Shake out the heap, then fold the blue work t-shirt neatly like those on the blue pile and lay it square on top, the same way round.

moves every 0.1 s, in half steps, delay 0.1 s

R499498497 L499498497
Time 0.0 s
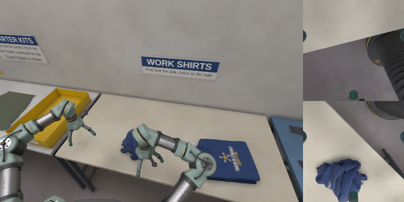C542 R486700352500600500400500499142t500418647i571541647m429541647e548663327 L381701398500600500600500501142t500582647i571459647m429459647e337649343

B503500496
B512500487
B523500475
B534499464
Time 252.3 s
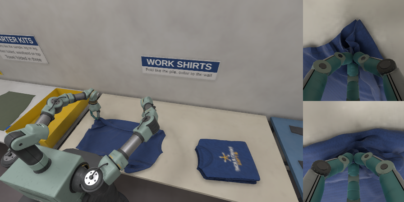C542 R484748456500600500544500410001t500492649i508505649m493504649e491669387 L371749479495598483524518595002t500508648i507494649m492494649e333670434

hold
hold
hold
L498498499
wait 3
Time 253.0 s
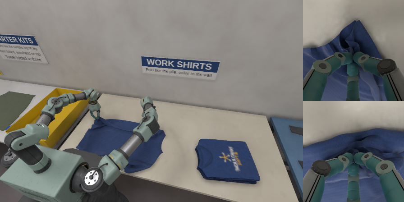C542 R484748456500600500544500410001t500492649i508505649m493504649e491669387 L371749479496598483524518595002t500508648i507494649m492494649e333670434

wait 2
R499468502507508500500 L500488504505500499500
R499440506515516498500e511464486 L500478512511500497500
R502416513523524497500e518452478 L501470522516500496500
R501410517525526497500e515452479 L501468526518500494500
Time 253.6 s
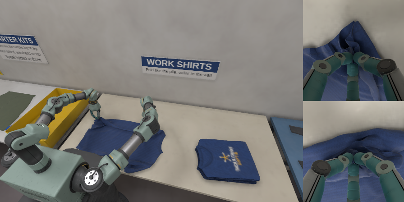C542 R484745456500600503541502409001t500492649i508505649m493504649e492667386 L371748480496599485524516596002t500508648i507494649m492494649e333670434

R503416523527528498500e510458483 L501474529518500494500
R503426530527526498500e506468487 L502478532518500494500
R505442534527526498500 L503484534519500495500
R508456537529526499500 L503490537519500495500
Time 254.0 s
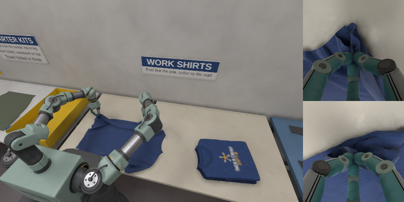C542 R485732460503599516528515405001t500492649i508505649m493504649e495659382 L371744485499600494525506597002t500508648i507494649m492494649e331667434

R510466546532526501500 L505496538522500495500
R515472553534526502500 L506500541525500494500
R520478564537524501500 L506502544525500494500
R523482570537524501500 L506504548526500492500
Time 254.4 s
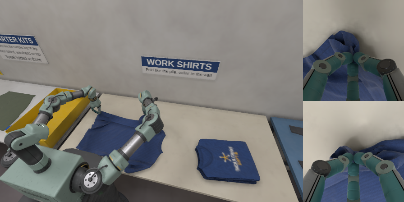C542 R486726468507595531515530406001t500492649i508504649m493504649e496658380 L372744492501600505525495597002t500508648i507494649m492494649e330667434

R525486576537524501500 L506506548526500492500
R523490574537524501500 L506508548526500492500
R520494571537522504500 L504512544525500494500
R516500566537520504500 L506512541524500496500
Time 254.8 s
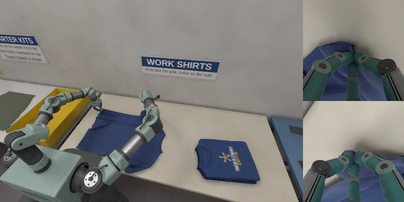C542 R491724480511587547503547412001t500492649i508504649m493504649e495662382 L374745500505598518524482595002t500509648i507494649m492494649e330669434

R515512560536516503500 L505516538522500495500
R514526558535514505500 L506518536521500496500
R515542553533514504500 L505524534519500495500
R513554552535514505500 L505528534519500495500
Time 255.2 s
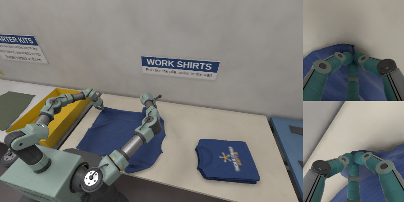C542 R493725490515577561494563422001t500492649i508504649m493504649e494668384 L375747507507595529524470592002t500509648i507494649m492494649e330672434

R511564548535514505500 L506532532518500494500
R508568545533512504500 L505532526518500494500
R506552529524508503500 L503522518
R502530515 L502512508508500498500
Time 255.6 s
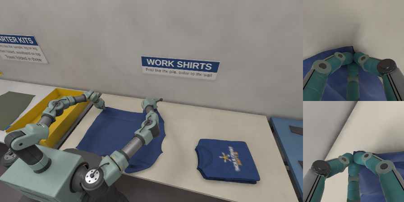C542 R496734499518566573487575435001t500492649i508504649m493504649e491679387 L376752513510592538523461589002t500509648i507494649m492494648e332677434

hold
hold
hold
hold
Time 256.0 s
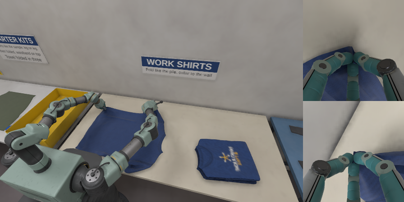C542 R496738502519562576485579440001t500492649i508504649m493504649e490683388 L377754515510591541522458588002t500509648i507494649m492494648e332679434

hold
hold
R497496493
hold
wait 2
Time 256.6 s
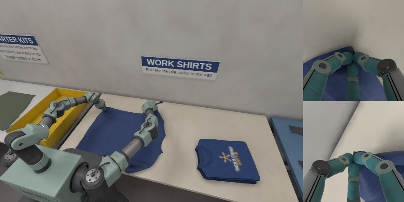C542 R496738502519562576485579440001t500492649i508504649m493504649e490683388 L377754515510591541522458588002t500509648i507494649m492494648e332679434

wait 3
R494478480497502501500 L494486487503500499500
R489458463495502501500 L492478479
R486442450492500502500 L489470472505500499500
R483436443489500503500 L488466469505500499500
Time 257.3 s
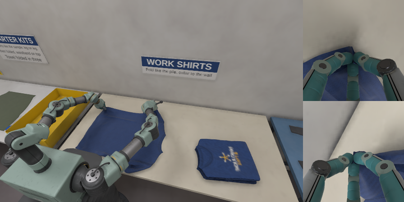C542 R496737500519563576485578439001t500492649i508504649m493504649e492682386 L376753514511590541522457588002t500509648i507494649m492494648e330678434

R482442440487500502500 L488468469505500499500
R483446439486500503500 L490470470
R484454437486500503500e524448472 L490476470504500498500
R483458436488500504500 L488478469
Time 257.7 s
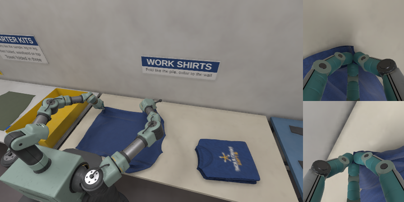C542 R494728491519567572484574435001t500492649i508504649m493504649e498673381 L375749510511589544522455586002t500509648i507494649m492494648e324672434

R483462431489500503500 L489482468505500499500
R482466429489500503500 L488482465e479476497
R482470426489500503500 L489484463505500499500e479478497
R483472424489500503500 L488484465e480476495
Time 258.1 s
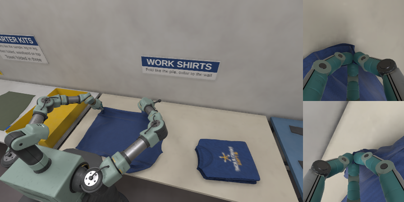C542 R491722482517571568482570431001t500492649i508504649m493504649e502665375 L373746506512588546522453585002t500509648i507494649m492494648e318667433

R481476423489500503500 L489486463504500498500
R482478421489500503500 L488488465
R482482421489500503500 L488490465503500499500
R482484421489500503500 L490492466504500500500
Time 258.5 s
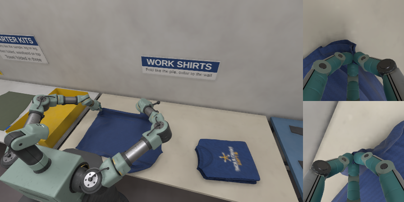C542 R489719470516575564482566427001t500492649i508504649m493504649e507660368 L372744501512587548521451584002t500509648i507494649m492494648e314663432

R483490424492500502500 L490494466505500499500
R483496424492500502500 L489496468
R482504426492500502500 L489500468
R482512426492500502500 L491502469503500499500
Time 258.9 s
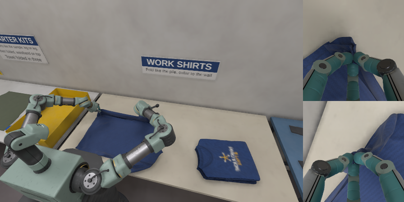C542 R486717458515578560481562424001t500492649i508504649m493504649e511658362 L370744496513586550521449583002t500509648i507494649m492494648e310661431

R482518426492500502500 L491504469
R482526426492500502500m525485481e515502472 L491506469503500499500
R482532426 L493506470503500499500
R481536428492500502500 L491508472
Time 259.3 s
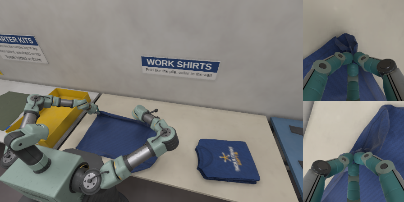C542 R484720447514581557480559422001t500492649i508504649m493504649e514658356 L369744491513585551521447582002t500509648i507494649m492494648e307661430

R483536431 L490508473503500499500
R484538434492500502500 L492510474503500499500
R484540437492500502500 L492512474503500499500
R485544440492500502500 L493512477503500499500
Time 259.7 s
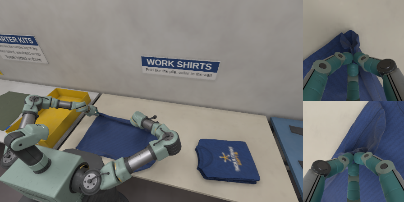C542 R481726436514583554480556420001t500492649i508504649m493504649e516660351 L368746487513584552521446582002t500509648i507494649m492494648e305661430

R485548444492500502500 L493512477503500499500
R485550447492500502500 L494512480504500498500e497508501
R486554450492500502500 L494514480
R487558452492500502500 L494514480504500498500
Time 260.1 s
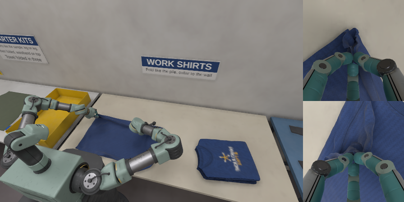C542 R479734428513585550479552417001t500492649i508504649m493504649e518663349 L367748484513583553520445581002t500509648i507494649m492494648e303663429

R488564453492500502500e501528503 L495516481503500499500
R490564459492500502500 L496514484504500500500
R491548469 L497512486
hold
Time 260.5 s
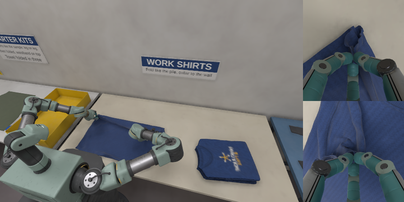C542 R477743421512588547478548415001t500492649i508504649m493504649e519668348 L367751482514582555520443580002t500509648i507494649m492494648e302664429

hold
hold
hold
hold
hold
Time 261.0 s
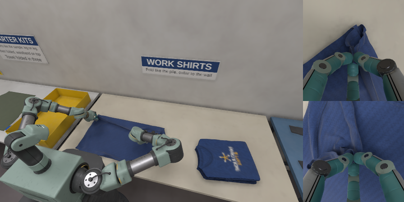C542 R477747419511588545478547414001t500492649i508504649m493504649e519669348 L366752481514582556520443579002t500509648i507494649m492494648e302665429

hold
R500498500 L500496500
hold
hold
hold
R498496499
L498498499
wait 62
R491500492503498502500 L497498493499500497500
R483504485504498505500 L497500489499502495500
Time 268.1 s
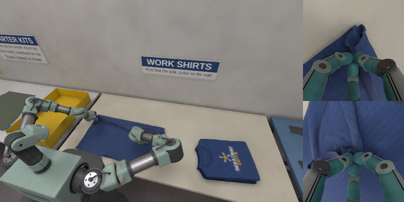C542 R477747419511588545478547414001t500492649i508504649m493504649e519669348 L367752481514582556520443579002t500509648i507494649m492494648e302665429

R477506479505498508500 L495502485498502492500
R477508477505498510500 L493504484496502491500
R476510478505498510500 L493504484497502489500
R476512478505498510500 L494504487497504489500
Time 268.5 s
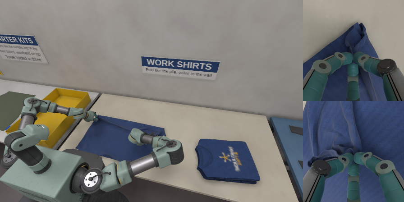C542 R474748417508588547478548415001t500492649i508504649m493504649e520671346 L366752480517582555519443580002t500509648i507494649m492494648e299666429

R475514483505496510500 L494506487497504489500
R477514484505496510500 L496506488498504492500
R476516486505496510500 L496508488498504492500
R478518487504498512500 L496508488498502492500
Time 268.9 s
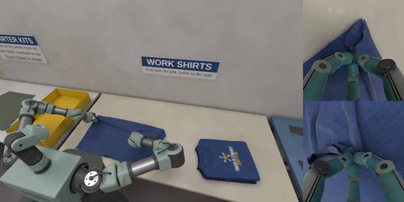C542 R470750414503587550476549416001t500492649i508504649m493504649e521674344 L366753478522582553517443580002t500509648i507494649m492494648e295668427

R478520487504498512500 L495510490499502490500
R479520488504498512500 L496510491499502490500
R485516491
hold
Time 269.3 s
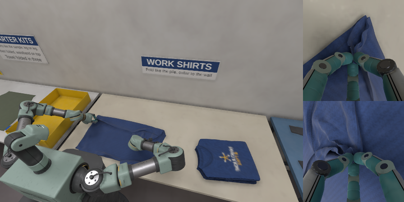C542 R467754412497585552474550417001t500492649i508504649m493504649e521678342 L365755476527581552516443581002t500509648i507495649m492494648e292671426

hold
hold
hold
hold
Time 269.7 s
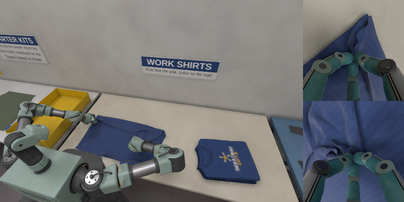C542 R466755412495585553474550417001t500492649i508504649m493504649e521679342 L365756476528581552515443581002t500509648i507495649m492494648e291672426

hold
R506490501
R514484504499500497500e499484502
R520480505499500495500
R523482505
R523486505499502495500
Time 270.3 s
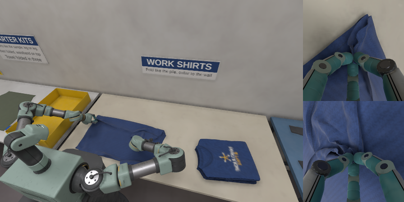C542 R468753413496585552475550417001t500492649i508504649m493504649e522678341 L365756476528581552515443581002t500509648i507495649m492494648e291672426

R525490506499502495500
R525492506
R525496506498500496500
R522502506
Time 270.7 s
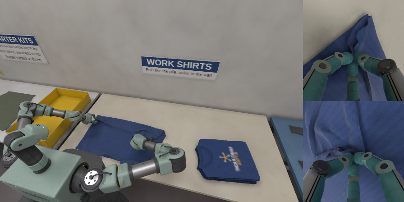C542 R472752414498586552475550417001t500492649i508504649m493504649e522676340 L365756476528581552515443581002t500509648i507495649m492494648e291672426

R522506506
R520512505498500499500
R520514505
R515512502
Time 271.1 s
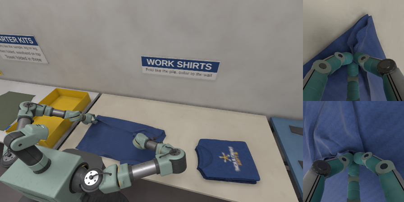C542 R476753415499586551476549416001t500492649i508504649m493504649e522676339 L365756476528581552515443581002t500509648i507495649m492494648e291672426

hold
hold
hold
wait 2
R501464510499502497500
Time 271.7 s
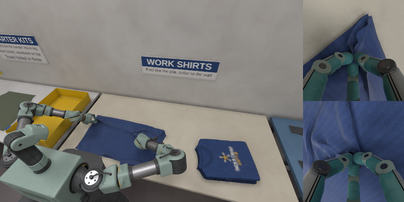C542 R477755415499586550476549416001t500492649i508504649m493504649e522677338 L365756476528581552515443581002t500509648i507495649m492494648e291672426

R504430521501502494500e491460518
R504404535503502490500
R506398541502502489500
R507402546503504488500
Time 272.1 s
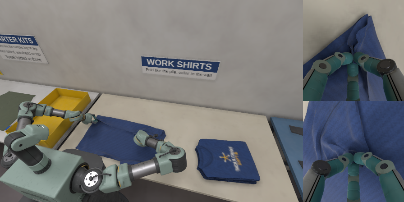C542 R478748418502586551476550417001t500492649i508504649m493504649e522672339 L366756476528581552515443581002t500509648i507495649m492494648e291672426

R509408555503504488500
R513418564503504490500
R516424578505502491500
R521430592507502492500e472460558
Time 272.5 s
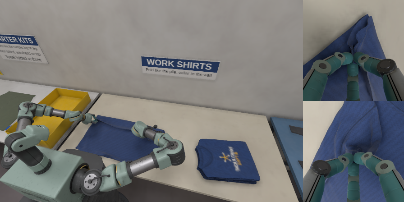C542 R480734426508585552478552418001t500492649i508504649m493504649e520665344 L365756476528581552515443581002t500509648i507495649m492494648e291672426

R524434603507502492500
R525438609507502492500
R525446606506502494500
R519460584506502494500
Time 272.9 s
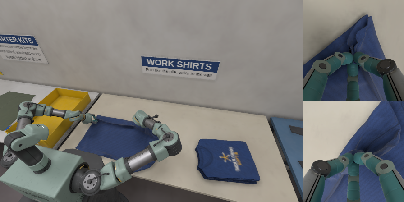C542 R484724441511583554479556420001t500492649i508504649m493504649e516659352 L365756476528581552515443581002t500509648i507494648m492494648e291672426

R513472557
R502490515
R493504477499500497500 L498496496
R484522441498500499500
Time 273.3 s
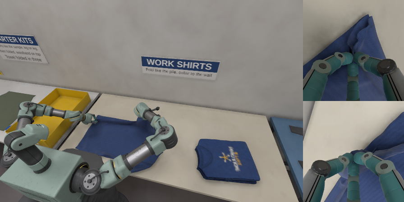C542 R486719453514582556480558421001t500492649i508504649m493504649e512657359 L365756476528581552515443581002t500509648i507494648m492494648e291672426

R478532417496500500500
R475542406495500501500e520512463
R473546405495500501500
R476548413495500504500
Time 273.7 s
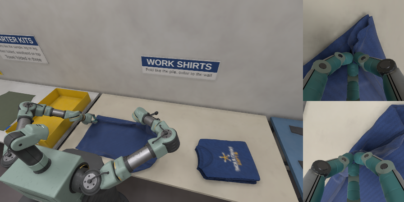C542 R484723442514583555480556420001t500492649i508504649m493504649e515659354 L365756476528581552515443581002t500509648i507494648m492494648e291672426

R478550424494498506500
R482554433496498507500
R485556440496498507500
R485558444495498509500
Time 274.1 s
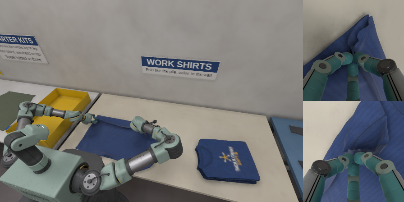C542 R480731430512584553479554418001t500492649i508504649m493504649e518662348 L365756476528581552515443581002t500509648i507494648m492494648e291672426

R486558450495498509500
R485556456495498509500
R484554460496498507500
R484550465498498508500e504528493
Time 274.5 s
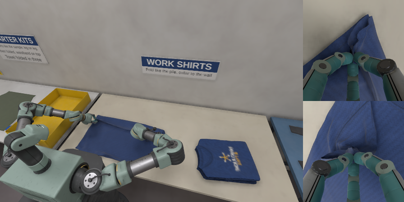C542 R478741422508586551478551417001t500492649i508504649m493504649e520668344 L365756476528581552515443581002t500509648i507494648m492494648e291672426

R484546469499498509500e506526490
R484542472503498511500e506524487
R482538475503496511500e506526487
R480534479503496511500
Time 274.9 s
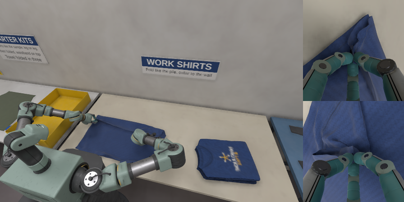C542 R476748418503586550476549416001t500492649i508504649m493504649e521672342 L365756476528581552515443581002t500509648i507494648m492494648e291672426

R481530481503496511500
R487520487502498508500
hold
hold
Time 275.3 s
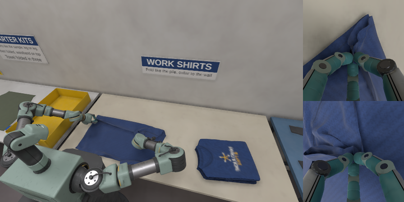C542 R473754415498586551475549417001t500492649i508504649m493504649e522676340 L365756476528581552515443581002t500509648i507494648m492494648e291672426

hold
R498498499
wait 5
R491490495
R484486492
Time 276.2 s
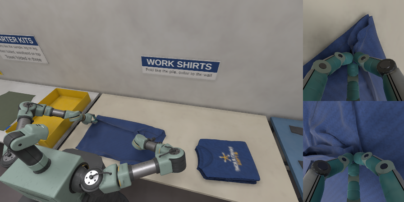C542 R473755414497586551475549417001t500492649i508504649m493504649e522676340 L365756476528581552515443581002t500509648i507494649m492494648e291672426

R479484492
R476488493
R476494493502500501500
R476502493
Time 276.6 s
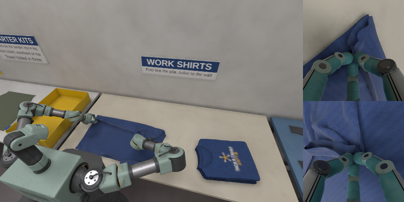C542 R470753414497586551475549417001t500492649i508504649m493504649e522676341 L365756476528581552515443581002t500509648i507494649m492494648e291672426

R478510494502500504500
R480516495502498504500
R484514495
R490508497
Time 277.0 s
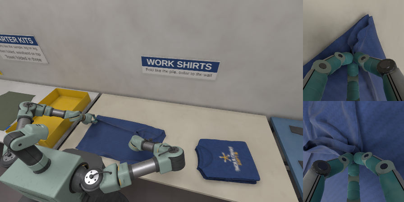C542 R467755413495585552474550417001t500492649i508504649m493504649e521678342 L365756476528581552515443581002t500509648i507494649m492494648e291672426

hold
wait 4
Rt500517490i479488485m521488485 Lt500483490i481513485m520513485
Rt500501495i495498493m504497493 Lt500499496i497503494m504504494
Rt500484498i512508498m486507498 Lt500516498i514494498m487494498
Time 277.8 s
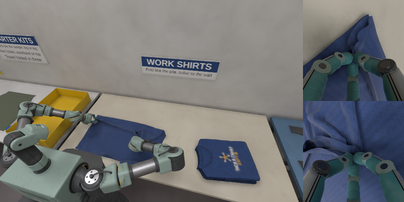C542 R466755413494585553475550417001t500492649i508504648m493504649e521679343 L365756476528581552515443581002t500509648i507494648m492494648e291672426

Rt500481498i518511498m481511498 Lt500520499i519491499m482491499
Rt500478500i520512500m479512500 Lt500522500i521489500m480489500
Rt500489500i512507500m488507500 Lt500510500i511493500m489493500
Rt500496500i504502500m496503500 Li504497500m496498500
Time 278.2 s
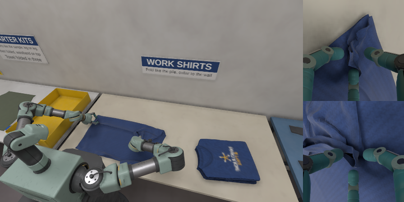C542 R466755413494585553475550417041t500471646i524514646m475514646e521679343 L365756476528581552515443581041t500529646i524486646m476486646e291672426

Ri500500501
Lt500499500
Rm501499500
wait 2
R502472504490510501500t500495501i505503500m495503501 L499496502490500508500
R508448507479520504500t500487501i512507500m488507501e490452529 L502494504479500515500e540480515
R511434513471528506500t500487500m488507500 L503492507472498523500
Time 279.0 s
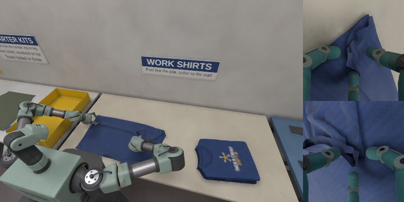C542 R466755413495585552474549417045t500469646i527515647m474515646e521678343 L365756476528581551515444581044t500530646i526485646m474485646e291671426

R511442513468532506500 L504494505469498524500e554480519
R510460518471536506500 L503494502474498519500
R508476521474540508500 L502494501478500513500
R509488528479542508500 L500494500483500509500
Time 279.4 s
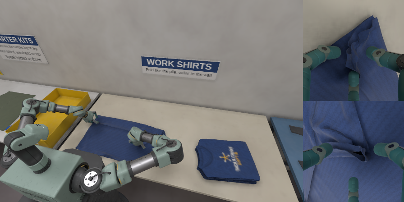C542 R468747415499592539459535416071t500456646i537522647m462522647e519670348 L365755477517591539520458588044t500530646i526485646m474485646e299667429

R511494532479542508500 L500496500486500508500
R512496538481542508500 L500496500486500508500
R513498541481544508500 L500498500488500509500
R512498542481544508500 L500498500487500506500
